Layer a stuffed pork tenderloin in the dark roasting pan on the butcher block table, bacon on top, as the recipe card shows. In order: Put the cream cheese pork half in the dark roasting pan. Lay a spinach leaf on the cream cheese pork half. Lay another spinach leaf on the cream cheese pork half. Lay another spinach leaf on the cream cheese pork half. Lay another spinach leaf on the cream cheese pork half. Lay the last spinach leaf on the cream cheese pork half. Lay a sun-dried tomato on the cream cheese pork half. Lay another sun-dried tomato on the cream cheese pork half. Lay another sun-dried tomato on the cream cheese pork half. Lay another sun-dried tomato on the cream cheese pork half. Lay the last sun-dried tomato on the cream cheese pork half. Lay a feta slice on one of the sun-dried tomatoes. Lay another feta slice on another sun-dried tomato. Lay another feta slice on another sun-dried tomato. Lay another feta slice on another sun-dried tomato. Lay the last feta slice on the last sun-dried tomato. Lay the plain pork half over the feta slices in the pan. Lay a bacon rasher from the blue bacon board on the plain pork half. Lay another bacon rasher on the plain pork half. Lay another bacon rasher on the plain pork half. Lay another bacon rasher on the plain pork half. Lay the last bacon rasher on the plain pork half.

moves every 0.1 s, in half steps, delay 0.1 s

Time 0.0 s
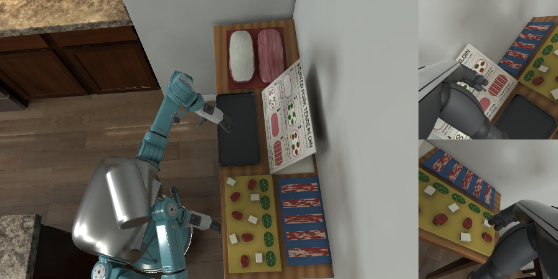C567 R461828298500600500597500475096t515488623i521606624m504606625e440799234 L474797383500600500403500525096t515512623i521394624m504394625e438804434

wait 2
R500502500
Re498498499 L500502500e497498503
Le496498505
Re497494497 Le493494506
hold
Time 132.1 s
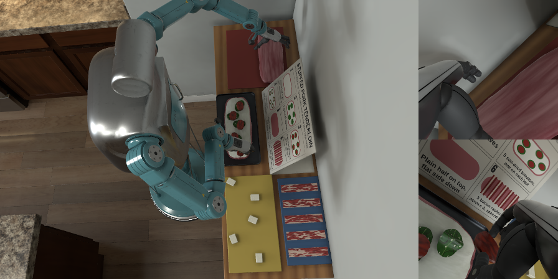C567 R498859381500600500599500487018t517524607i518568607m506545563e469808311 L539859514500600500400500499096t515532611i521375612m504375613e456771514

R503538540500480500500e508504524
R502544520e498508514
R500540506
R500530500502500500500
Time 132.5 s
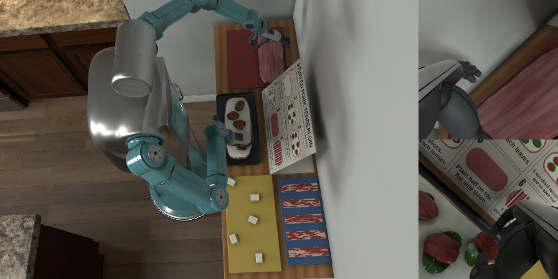C567 R499867390500600499600500502018t517524607i518568607m506545563e470810317 L539859514500600500400500499096t515532611i521375612m504375613e456771514

R500518500
R500508500
hold
Ri501493498
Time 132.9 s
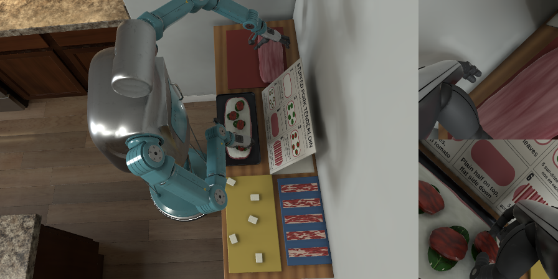C567 R499871390500600500600500502017t517524607i518568607m506545563e469810317 L539859514500600500400500499096t515532611i521375612m504375613e456771514

hold
Rt500505498
Rt500503499i500497499m500499502
Rt499497501i499503500m500500506
Rt498495499i499508500m500498508
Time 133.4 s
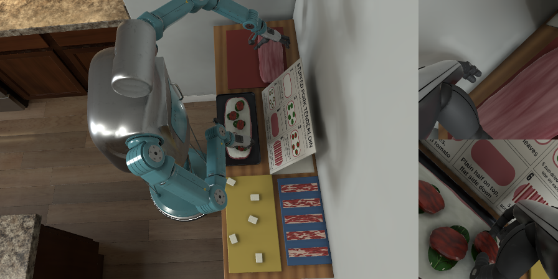C567 R499871390500600500600500502018t517523608i517568607m506544566e469810317 L539859514500600500400500499096t515532611i521375612m504375613e456771514

Rt498494499i499508500m500499508
Rt500496499
Rm500500503
hold
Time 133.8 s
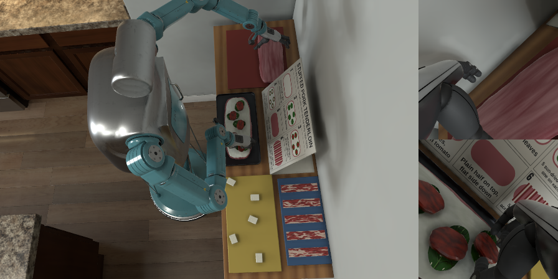C567 R499871390500600500600500502027t516517607i516576607m506543574e469810317 L539859514500600500400500499096t515532611i521375612m504375613e456771514

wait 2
R500496500
R500478500
R500460496500498500500
R496454482500490500500
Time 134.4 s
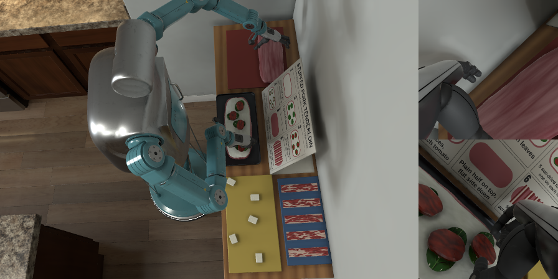C567 R499866390500600500600500503027t516517607i516576607m506543574e470809316 L539859514500600500400500499096t515532611i521375612m504375613e456771514

R491458466500480500500
R487476458500470500500e501462434
R485492454500464500500e495458428
R485500452500462500500e489456428
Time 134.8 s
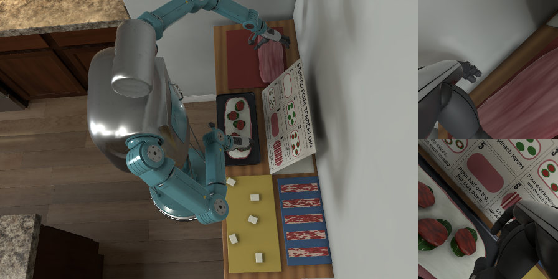C567 R496861381500600500597500522027t516517607i516576607m506543574e470802303 L539859514500600500400500499096t515532611i521375612m504375613e456771514

R485502450500462500500
R485502450500462500500
R483500452500462502500
R485500452500462502500
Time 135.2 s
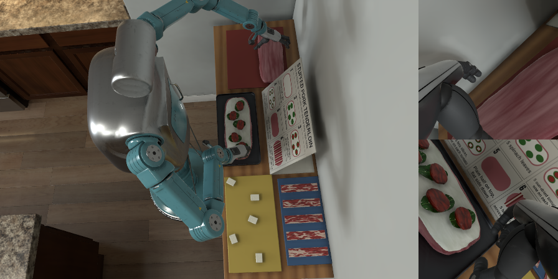C567 R493861371500600500587500549027t516517607i516576607m506543574e466792288 L539859514500600500400500499096t515532611i521375612m504375613e456771514

R485504454500462500500
R485504454500462500500
R483506452500462500500
R485506452500462500500
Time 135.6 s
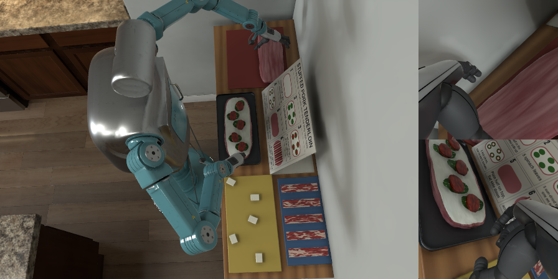C567 R490861361501600500570500571027t516517607i516576607m506543574e460783278 L539859514500600500400500499096t515532611i521375612m504375613e456771514

R487506452500462502500
R487506454500464502500
R489508460500468502500
R492506476500480500500
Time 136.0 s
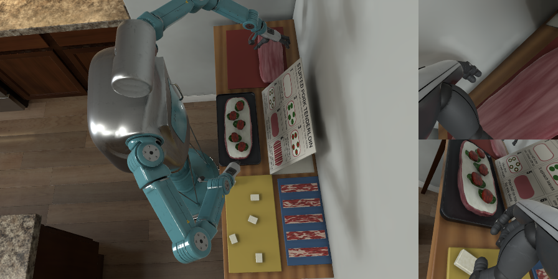C567 R486863351500600500549500587027t516517607i516576607m506543574e457774273 L539859514500600500400500499096t515532611i521375612m504375613e456771514

R498502490500492500500
hold
hold
R500518502500502500500t500503500i500497500
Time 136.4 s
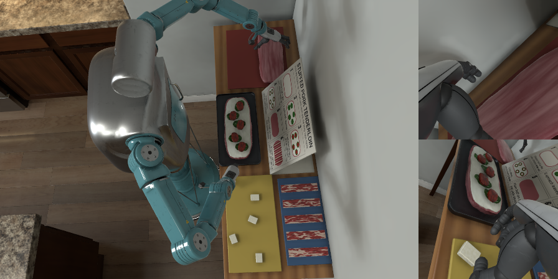C567 R486863350500600500546500589027t516517607i516576607m506543574e457773273 L539859514500600500400500499096t515532611i521375612m504375613e456771514

R500538502500504500500t500502500i500498500
R498548500500506500500t500507499i501494499m500500498
R498548500t500502500i500499500m500501500
R500540500500502500500t501504499i501495499m500500499
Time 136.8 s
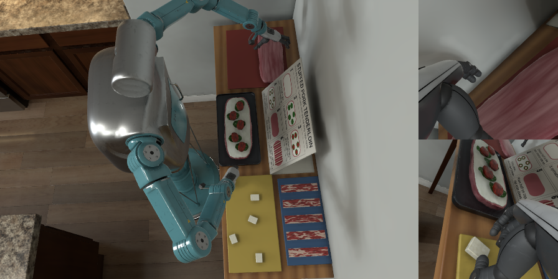C567 R486872350500600500549500587020t516522606i517572607m506543573e457779275 L539859514500600500400500499096t515532611i521375612m504375613e456771514

R500528500t500498500i500500501m500500501
R500514500t500499500i500498500
Ri500502501
hold
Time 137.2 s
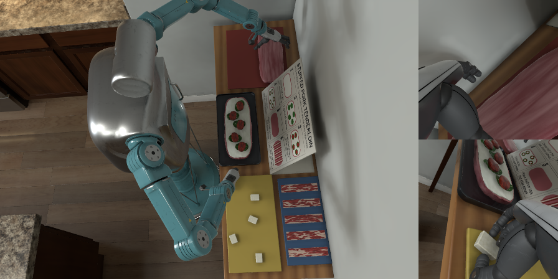C567 R486876350500600500549500587021t516522606i517572608m506543574e458782276 L539859514500600500400500499096t515532611i521375612m504375613e456771514

hold
Rt501504500i500495500
Ri500495500
Rt501504500i501495500
Rt500503500i500495500
Ri500495500
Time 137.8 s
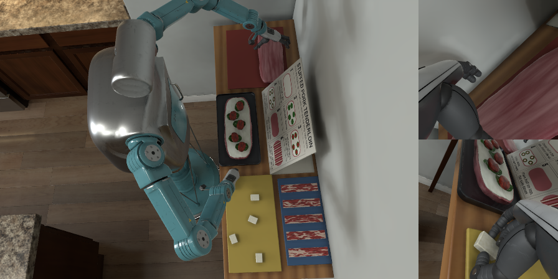C567 R486876350500600500549500587014t517526606i518566608m506543574e458782276 L539859514500600500400500499096t515532611i521375612m504375613e456771514

Rt500499500i500499500
Rt500500499i500499499
Rt500503499i500497498m500500497
Rt500505499i501495498
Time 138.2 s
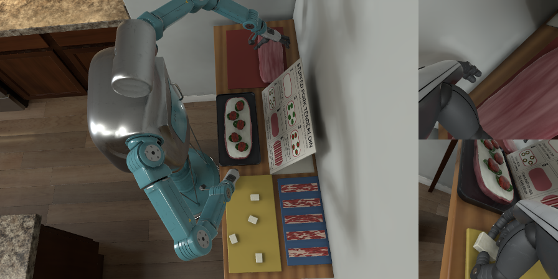C567 R486876350500600500549500587013t517526606i518565608m507543574e458782276 L539859514500600500400500499096t515532611i521375612m504375613e456771514

Rm500500497
Rt501505499i501493498m500500497
Rt501505498m500500497
Rm500500497
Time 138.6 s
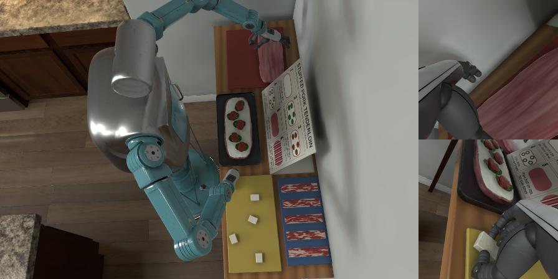C567 R486876350500600500549500587012t517527607i518564608m507543570e458781276 L539859514500600500400500499096t515532611i521375612m504375613e456771514

Rt500505498m500500497
R500496500
R500490500m500500497
R500480500
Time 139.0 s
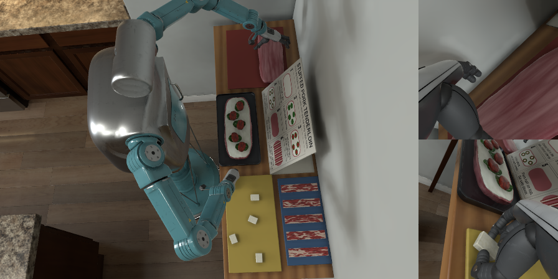C567 R486875350500600500549500587011t518528607i517564608m507543566e458781276 L539859514500600500400500499096t515532611i521375612m504375613e456771514

R500470500e504476492
R500464500m500501498
R502462500
R500472500
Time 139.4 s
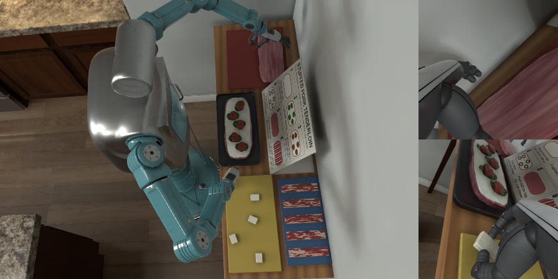C567 R486869350500600500549500587012t518528607i517564608m507544564e458776274 L539859514500600500400500499096t515532611i521375612m504375613e456771514

hold
R500496500
hold
hold
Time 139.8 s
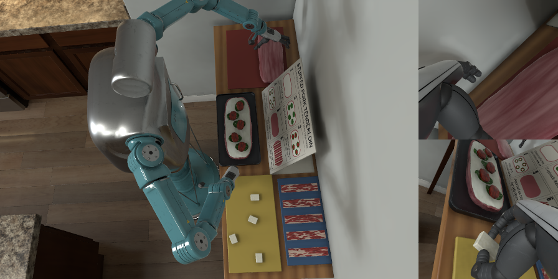C567 R486866350500600500549500587012t518528607i517564608m507544563e457775273 L539859514500600500400500499096t515532611i521375612m504375613e456771514

R504496524500506500500
R507488550500514500500
R509482572500518500500
R511480588500522500500
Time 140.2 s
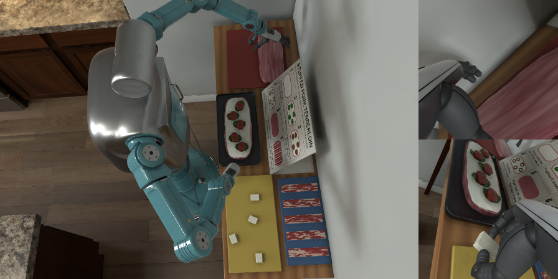C567 R487864357500600500554500584012t518528607i517564608m507544563e461780277 L539859514500600500400500499096t515532611i521375612m504375613e456771514

R514482600500526500500
R514484608500528500500e553560581
R514490612500528498500e553562597
R516494616500528498500
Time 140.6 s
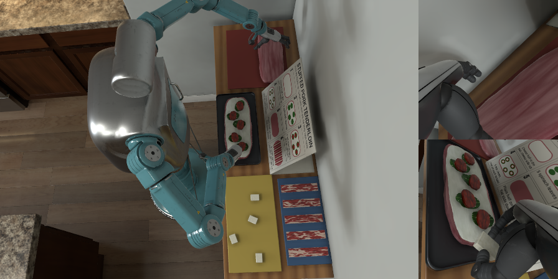C567 R490861378499600500569500572012t518528607i517564608m507544563e471792293 L539859514500600500400500499096t515532611i521375612m504375613e456771514

R514498616500528500500
R514498614500528500500
R514500614500528498500e516542628
R514502614500528498500e510532630
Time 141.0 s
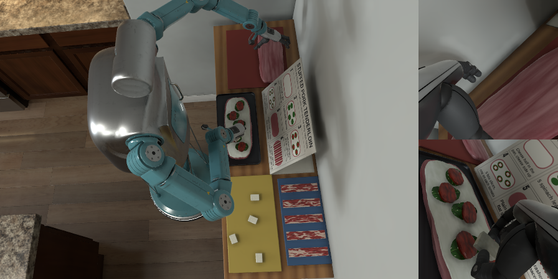C567 R493860403499600500583501556012t518528607i517564608m507544563e477804319 L539859514500600500400500499096t515532611i521375612m504375613e456771514

R516502614500528498500e500524632
R514502612500528498500e490518632
R514502608500528498500e482506628
R512506598500524498500e476498618
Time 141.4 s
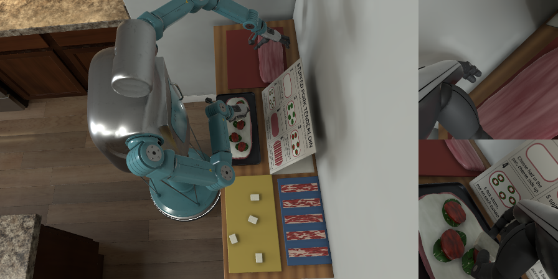C567 R497861427500600500593500537012t518528607i517564608m507544563e475808348 L539859514500600500400500499096t515532611i521375612m504375613e456771514

R509520574500516500500e475498588
R505536546502508500500e477502556
R504536520502504498500
R502528506
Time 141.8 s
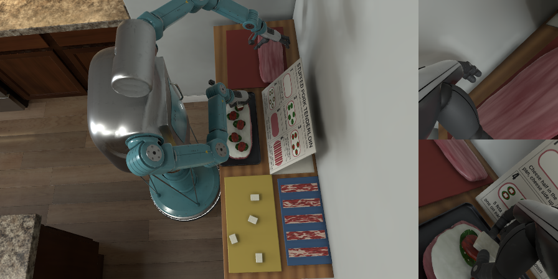C567 R498866441499600500596501527012t518528607i517564608m507544563e470808362 L539859514500600500400500499096t515532611i521375612m504375613e456771514

R502516500
hold
hold
hold
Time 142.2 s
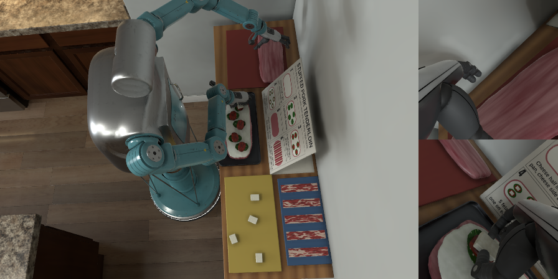C567 R499869441500600500596500527012t518528607i517564608m507544563e470808362 L539859514500600500400500499096t515532611i521375612m504375613e456771514

Rt499503498i501494497
Rt500501499i501498499
Rt500499500i500501500
Rt500498500i500501500
Rt500497500i500502500
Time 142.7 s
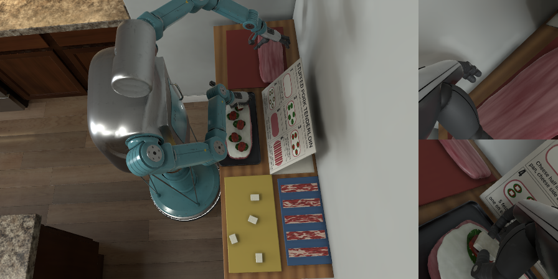C567 R499869441500600500596500527013t518527607i518566609m507544563e470808362 L539859514500600500400500499096t515532611i521375612m504375613e456771514

Rt500497501i500502500
Rt499495500i499506499m500500502
Rt497492500i498510499m500499506
Rt498493500m500498507
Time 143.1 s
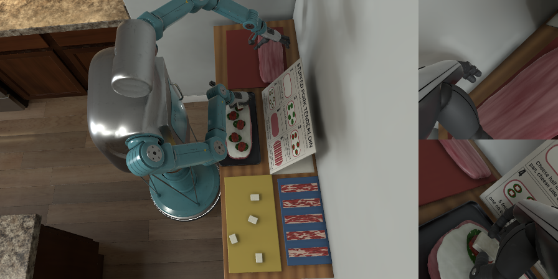C567 R499869441500600500596500527018t518523607i517569608m507544563e470808362 L539859514500600500400500499096t515532611i521375612m504375613e456771514

Rm500499507
Rm500500505
Rm500501504
hold
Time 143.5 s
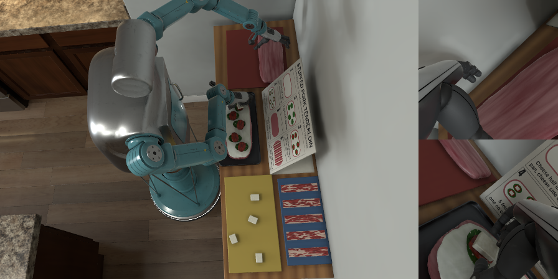C567 R499869441500600500596500527029t516517607i516577608m507543572e470808362 L539859514500600500400500499096t515532611i521375612m504375613e456771514

hold
R500496500
R500478498
R502460490
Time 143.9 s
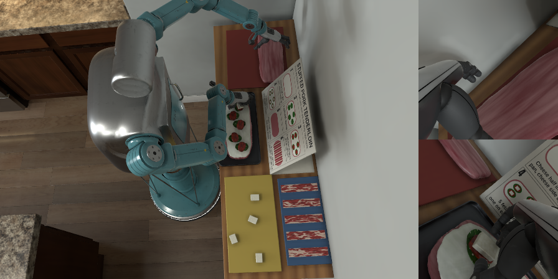C567 R499868441500600500596500527029t516516607i516577608m507544574e470808362 L539859514500600500400500499096t515532611i521375612m504375613e456771514

R505458462500502500500
R507468432500504500500
R509482406500506500500e523504412
R512496392500508500500e518502400
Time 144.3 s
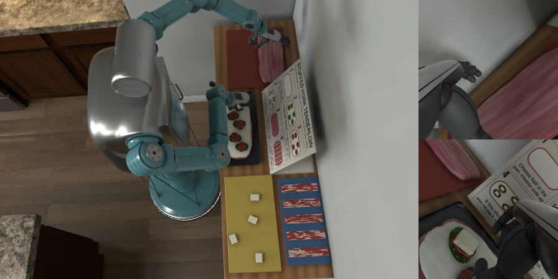C567 R500860431500600500597499525029t516516607i516577608m507544574e475808348 L539859514500600500400500499096t515532611i521375612m504375613e456771514

R514500386498508502500e508500396
R512500386498508502500e500498396
R512500386500508500500e496492396
R514502386500508500500e490486396
